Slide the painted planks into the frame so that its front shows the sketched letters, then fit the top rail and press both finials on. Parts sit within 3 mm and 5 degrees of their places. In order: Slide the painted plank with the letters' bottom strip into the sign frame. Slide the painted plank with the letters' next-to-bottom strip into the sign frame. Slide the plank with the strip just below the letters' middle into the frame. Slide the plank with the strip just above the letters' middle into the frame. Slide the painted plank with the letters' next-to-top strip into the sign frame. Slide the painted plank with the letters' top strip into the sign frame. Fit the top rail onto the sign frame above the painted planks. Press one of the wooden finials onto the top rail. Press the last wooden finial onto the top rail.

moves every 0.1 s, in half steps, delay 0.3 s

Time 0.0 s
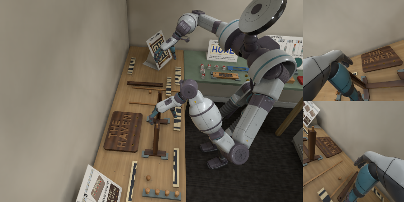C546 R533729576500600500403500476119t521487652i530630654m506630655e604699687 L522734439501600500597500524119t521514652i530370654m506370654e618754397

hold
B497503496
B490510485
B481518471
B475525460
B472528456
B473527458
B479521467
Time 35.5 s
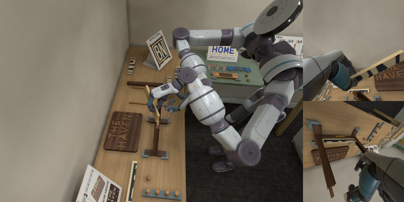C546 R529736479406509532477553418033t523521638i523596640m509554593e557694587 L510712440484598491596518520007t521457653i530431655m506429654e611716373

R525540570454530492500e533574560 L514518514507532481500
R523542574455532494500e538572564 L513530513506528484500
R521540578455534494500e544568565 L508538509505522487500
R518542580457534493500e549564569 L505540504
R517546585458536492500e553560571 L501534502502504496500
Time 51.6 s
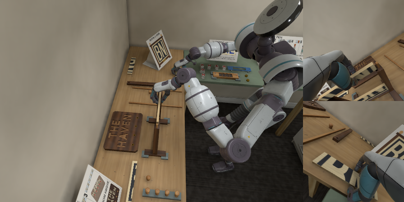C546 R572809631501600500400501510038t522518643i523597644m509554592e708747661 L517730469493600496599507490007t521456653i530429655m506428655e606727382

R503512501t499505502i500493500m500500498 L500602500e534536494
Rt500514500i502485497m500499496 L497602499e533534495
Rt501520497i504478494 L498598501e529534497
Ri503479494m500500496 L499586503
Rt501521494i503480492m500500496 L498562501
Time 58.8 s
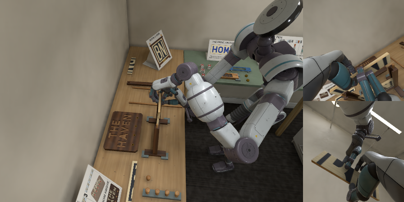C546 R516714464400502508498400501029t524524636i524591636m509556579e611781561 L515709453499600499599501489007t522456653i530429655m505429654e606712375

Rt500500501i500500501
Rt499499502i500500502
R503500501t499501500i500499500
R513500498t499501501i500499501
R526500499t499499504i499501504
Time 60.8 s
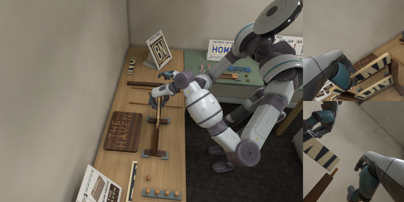C546 R520729518412544520455411500036t523519642i523597643m509554593e630787597 L515723453500600500599500489007t522456653i529429655m506429654e610718374

R463546607501504480500e515474579
R463548607500504478500e513470576
R462550605502504477500e511466574
R462552605502504477500e508464569
R461552603500504476500e506462566
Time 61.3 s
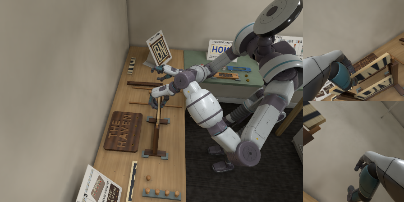C546 R510742547422558524440420500036t523519642i523597643m509554593e634780619 L515723453500600500599500489007t522456653i529429655m506429654e610718374

R460552602500504476500e501458562
R458550603499504474500e496456558
R458552603498504472500e493456553
R457550604500504471500e488454549
R456550602500502471500e484454544
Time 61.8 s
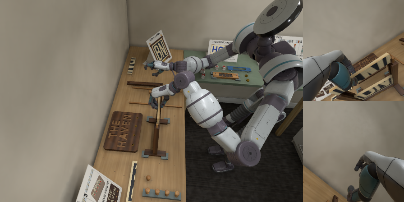C546 R500757575437573527425434502036t523519642i523597643m509554593e636770637 L515723453500600500599500489007t522456653i529429655m506429654e610718374

R454552603500502471500e480454538
R454550603497504471500e472456531
R451548603497504471500e467458522
R450550601498504472500e461462514
R448548602498504472500
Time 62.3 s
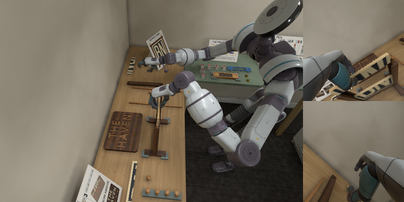C546 R488773606462588528409459505036t523519642i523597643m509554593e631758647 L515723453500600499599500489007t522456653i529429655m506429654e610718374

R447550601498504472500
R443550598498504475500
R442550597499502477500
R442550592500502478500
R447546582500502483500
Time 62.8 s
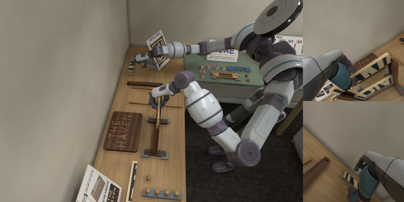C546 R476786631485595528402482509036t523519642i523597643m509554593e618749648 L515723453500600499599500489007t522456653i529429655m506429654e610718374

R454540567501502490500
R466528547501502494500
R479518526502502496500
R490508509
hold
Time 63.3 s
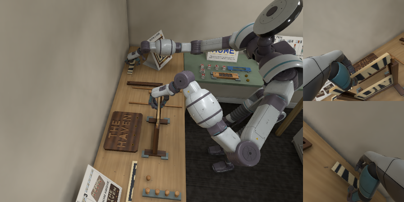C546 R462799653503596526401500511036t523519642i523597643m509554593e601742639 L515723453500600499599500489007t522456653i529429655m506429654e610718374

R500500500
hold
hold
hold
R497512499500498500500 L499502498501504502500
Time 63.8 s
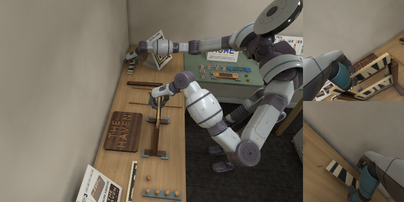C546 R461800655503596527401500512036t523519642i523597643m509554593e599742638 L515723453500600499599500489007t522456653i529429655m506429654e610718374

R496526498500496500500 L501504497502506503500
R496540501 L501514497504506502500
R497542507 L500524500503504501500
R500536507 L500540500
R501524504t500502497i500499497 L500552500
R499514503t501505491i502495492 L499574498
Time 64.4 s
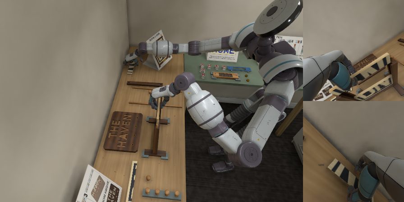C546 R460807655503596527400500510036t523519642i523597643m509554593e598743635 L515726453499600501599501485007t522456653i529429655m506429654e613720373

R501516504t501508492i502492493 L499594498e532532493
R501516504t501510495i502491496 L498600501e532532493
R501512504t500510499i501490499 L498590501
R502512503t500499502i500497499 L501568502
Rt501505501i502490497m500500497 L501546502
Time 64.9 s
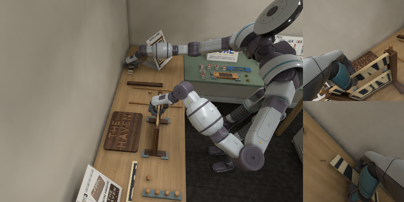C546 R460811656503596527400500510027t524525634i525591635m509554593e598744634 L515744453499600501599501485007t522456653i529429655m506429654e619727371

Rt502514498i503483493m500499496 L498528501
Rt502517497i503481493m500500496 L498520501
Rt502517495i504479492m500500496 L498510501
Rt502519492m500500496
Ri503479492m500500496
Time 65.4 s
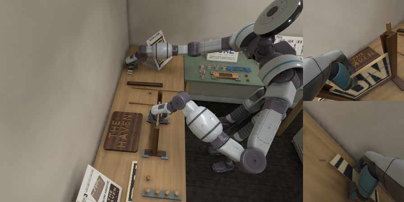C546 R460811656503596527400500510023t524528634i525588635m509554590e597744634 L515758453499600501599501485007t522456653i529429655m506429654e623732372

R503510501m500500496
R503500501
R501488502m500500496
R501466502
R500448500t502516495i503483495m500501497
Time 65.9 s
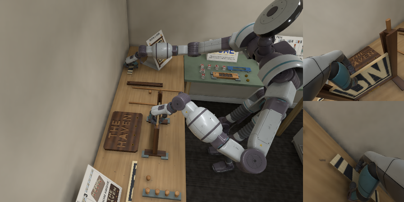C546 R460811656503596527400500510023t524527634i525588634m509554583e598744634 L515759453499600501599501485007t522456653i529429655m506429654e623732372

R500454500t501511496i502487496m500501497e502482518
R499470498t501509497i502489497m500501498
R498486501t501511496i502487496m500501499
R498496501t501513495i502485495
R500500500t501516494i503484494
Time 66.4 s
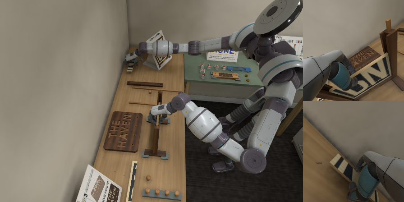C546 R461802657503596528400500510024t525527634i525587635m509555578e599741638 L515759453499600501599501485007t521456653i529429654m506429654e623732372

Rt501518494i503482493
Rt501519493i503480492
Rm500500501
R500498500500498500500 Lt502488496i501509497m500503499
R502488496506494501500 Lt501496499i500503499m500501500
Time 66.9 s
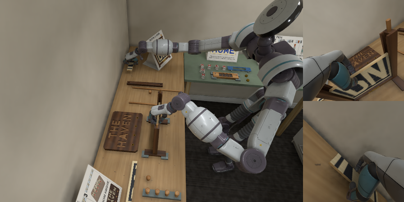C546 R460801657503596528400500510024t525527634i525587635m509556578e599741638 L515759453499600501599501485007t521456653i529429654m506429654e623732372

R504476488511490502500 L500500500t500501500i499500500m500499500
R509460463521480503500 Li499499500
R515448439529468504500 L500498500i500499500m500499500
R522444415537462504500 L502488499t500501500i500499500m500499500
R525446401537460504500 L500474500t500503500i500497500m500497500
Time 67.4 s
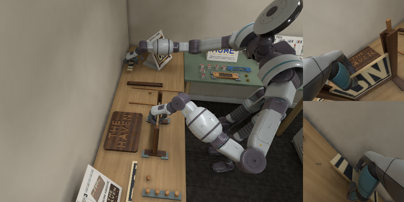C546 R461798655500594533400498504024t525527634i525587635m509556579e602741641 L515759453499600501599501485010t522458653i529428655m506428654e623732372

R527448393538458503500 L498450501501498502500t500507500i500493500m500493500
R527448390537458501500 L494430502499494503500t500509500i501491500m500491500
R527448386536458500500e505486514 L487406506501490504500t500506500m500493500
R524448385536458500500e497482509 L480392509502488506500m500496500
R522446386536458500500e488482503 L477386508500488507500
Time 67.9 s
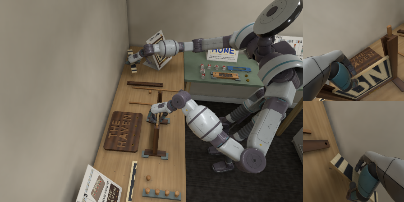C546 R466782632479578559405499467024t525527634i525587635m509556579e610741648 L515751453498600502599502486020t521463653i529422655m506422654e620729372

R519446386535460498500e479484495 L477388508500486507500
R517444385535462498500e471484489 L478386510498486508500
R512444386535462498500e463482481 L478388510498486508500e445448525
R509444388537464497500e459482475 L481402511497488507500
R504442388537464497500e452478468 L483416507496490505500
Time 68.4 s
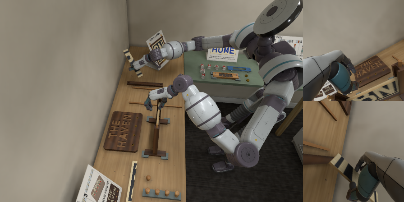C546 R472765599451553569426517434024t525527634i525587635m509556579e606737648 L508719455491600502600509499030t521467653i530417655m506417654e607720377

R502444385535466498500e445478462 L489444505498494504500
R497444389535468498500 L494466502
R493444386538468499500 L497486499
R487444388539468500500
R486450389539470500500
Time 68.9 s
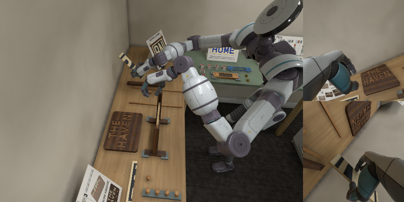C546 R472750568429531563451542424024t525527634i525587635m509556579e593732639 L504700457486599499599514507030t521467653i530417655m506417654e598710382

R484452390537470501500
R484456387538470503500e445462436
R484458387538470503500e446458435
R486460386538470506500e451460434
R489466384539468508500
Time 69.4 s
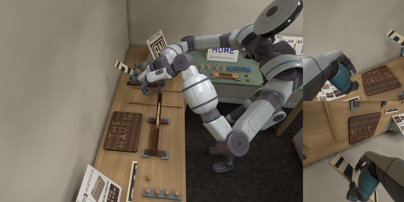C546 R468735538413509548471569433024t525527634i525587635m509556579e577723623 L504699457486599499599514506030t521467653i530417655m506417654e597710382

R498468383542466508500
R507470385542466508500
R522474386541464506500
R536476389541462506500
R554476398539464508500e478456467
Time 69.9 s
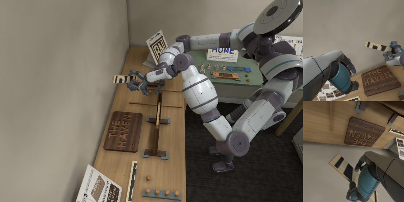C546 R466725506403489520481588457024t525527634i525587635m509556579e566713605 L504699457486599499599514507030t521467653i530417655m506417654e598710382

R570478407536466507500
R585480419534466504500
R593478430531470503500
R591480446526476502500
R583484459520480501500
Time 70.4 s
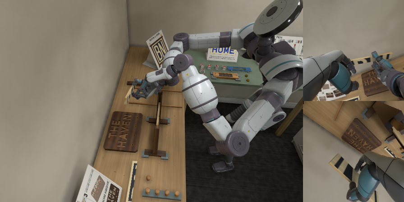C546 R479719479403482485485597483024t525527634i525587635m509556579e560703596 L504699457486599499599514506030t521467653i530417655m506417654e597710382

R560490474514486500500
R537492487507492500500
R515498497
R503500501500500500500
hold
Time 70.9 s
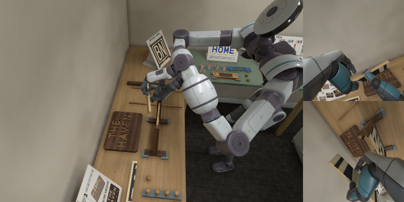C546 R500715467408486464485599500024t525527634i525587635m509556579e558697593 L504699457486599499599514506030t521467653i530417655m506417654e597710382

hold
hold
L502510503498498501500
L503524505t500497500i500503500m500501500
R500500500 L502542506496496501500t500494500i500506500m500505500
L498550504i500506500
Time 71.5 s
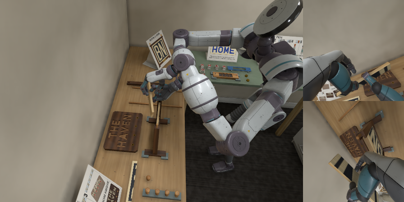C546 R501715467408486463485599500024t525527634i525587635m509556579e558696593 L504700457486599499599514507030t521467653i530417655m506417654e597710382

L497544502498498501500t500495500i500506500m500505500
L497532499t500496500i500506500m500505500
Lt500496500i500506500m500505500
L500504500t500496500i500501499m500505500
Lt500496500i500500499m500505500
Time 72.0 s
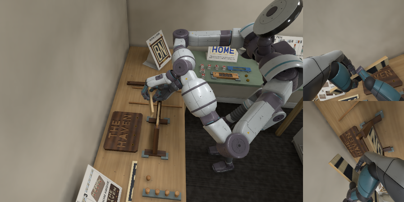C546 R501715467408486463485599500024t524527634i525587635m509556579e558697593 L504710458485599496598515509015t522460653i530425655m506423654e600716382

Lt500498500m500502500
Lt500495498i500507499m500501499
Lt501489496i500511497m500503498
Lt501485494i500513496m500505497
Lt501485495
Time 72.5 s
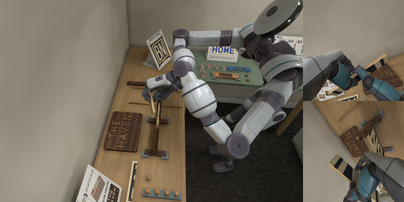C546 R501715467408486463485599500024t524527634i525587635m509556579e558697593 L504711458485599496598515509009t522456653i530427655m506427655e600716382

Rt501515495i503485495 Li499512496m501505498
R500500500t500505499i501494499
Rt500499500i500500501
Ri499501500
R503500501
R514502503t500499499i500500499
R528504505t500497500i500502499
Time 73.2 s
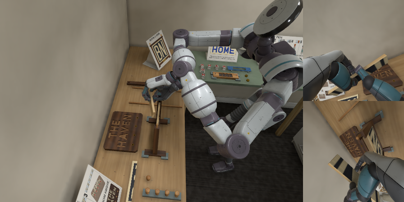C546 R502715467408486463485599500026t524526634i525589636m509556579e558697593 L504711458485599496598515509007t522456653i530429655m506428654e600716382

R547504516494504494500t499493506i498507505m500499504
R566500533486506486500i498507507m500500507
R574490559473508477500t499497505m500500507e520518559
R573480583462512472500m500500507e531522585
R564474599454514471500m500499506e543528604
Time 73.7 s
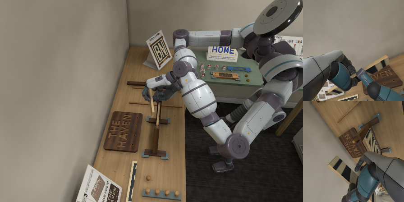C546 R509716469407488465488599497033t524521637i524594639m509555581e560699597 L504711458485599496598515509007t521456653i530429655m506428654e600716382

R555476603450514473500m500499505
R543478599451518478500m500500503
R534484593451520480500m500500502 L502502499
R524488583451524485500 L509506496499504496500
R517494575452530486500 L518512495499512491500
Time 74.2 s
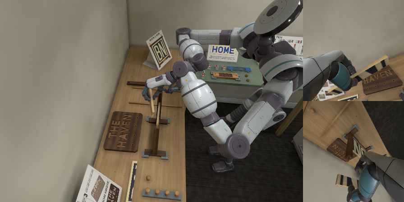C546 R527711496402502480510589456035t523520640i523597642m509554592e571706623 L504711458485599496598515509007t521456653i530429655m506428654e600716382

R506500563453534488500 L533520492502520484500
R499506552456536489500 L545530489504524481500
R492512542461538488500 L541538489503522483500
R489516534462540487500 L529546493501516487500
R483520528464542486500 L514544495
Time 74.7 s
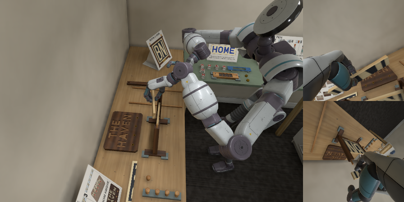C546 R531710516401512505503561421035t523520640i523597642m509554593e585717638 L511715457495600498600505496007t521456653i530429655m506428654e605717378

R480522523466542485500 L503534498501502497500t503485495
R477524520464542483500 L500518500
R476526514466542482500
R475526510466540482500e490534461
R474528508467540479500e492532460 Le499494496
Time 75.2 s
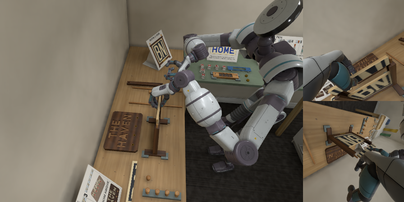C546 R527716524410530531480535408035t523520640i523597642m509554593e587729633 L515725456500600499599500489007t522456653i530429655m506428654e610720375

R472530505465540477500
R471530503465540477500
R472536502465538477500
R472536502465536477500
R474534501464536476500
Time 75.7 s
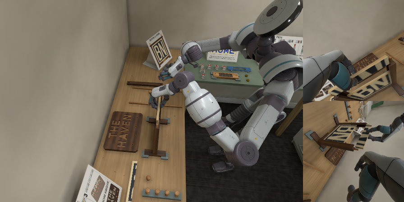C546 R521724527434559546450512414035t523520640i523597642m509554593e585739621 L515725456500600499599500489007t522456653i530429655m506428654e610720375

R474536501464536476500
R476538500463534477500
R477540498463534477500
R480540499461534478500
R486540500461534478500
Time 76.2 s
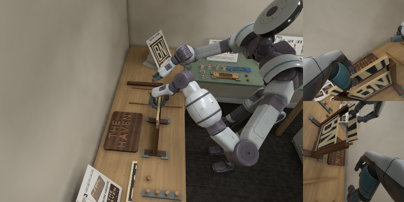C546 R515735527467586539425501434035t523520640i523597642m509554593e587750611 L515725456500600499599500489007t522456653i530429655m506428654e610720375

R493540500462532480500
R497538499464528483500
R502530499473522489500
R504518499484514494500
R504508499493506497500
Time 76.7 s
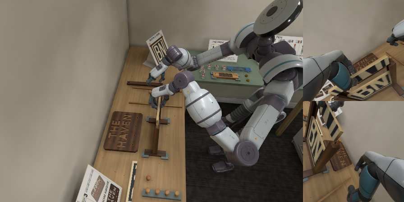C546 R513747525497600508408500462035t523520640i523597642m509554593e595762603 L515725456500600499599500489007t522456653i530429655m506428654e610720375

hold
hold
hold
L500500500502500503500
L500502500502500506500
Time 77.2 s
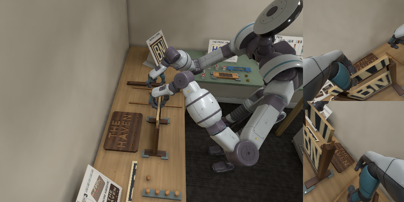C546 R513750525500600500405500468035t523520640i523597642m509554593e598765601 L515725456500600499599500489007t522456653i530429655m506428654e610720375

L502512499
L501524502501500504500
L501536502
L500546500
L500560500
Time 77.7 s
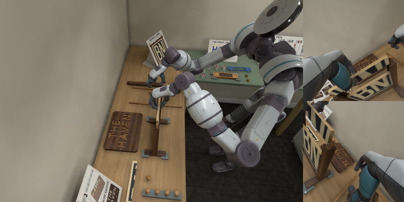C546 R514750525500600500405500468035t523520640i523597642m509554593e598765601 L515728456496600500599503489007t522456653i530429655m506428654e612721374

L500568500
L500558500
L500540500
L500526500
L500518500
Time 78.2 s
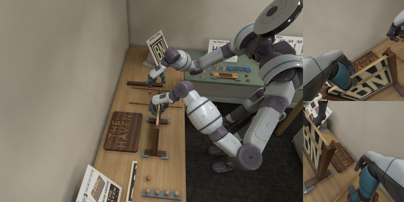C546 R513750525500600501405500468035t523520640i523597642m509554593e598765601 L515743456496600500599503489007t522456653i530429655m506428654e617728373

L500510500
hold
hold
L500500500t502489497i500508497m500504498
Lt501496499i500503499m500501499
